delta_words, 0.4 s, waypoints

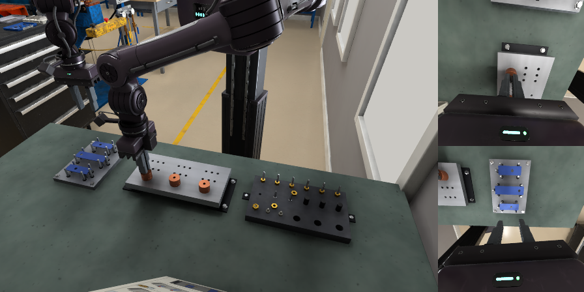R -390 388 697, 0 100 0, -99 0 16, 34. L -205 493 539, 1 100 0, 27 0 96, 5. Base. Camera 571, 0 61 79, 100 0 0

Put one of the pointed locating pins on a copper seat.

R away 1 tipaway 0 L up 1 tipaway 0 close 5 B500500500
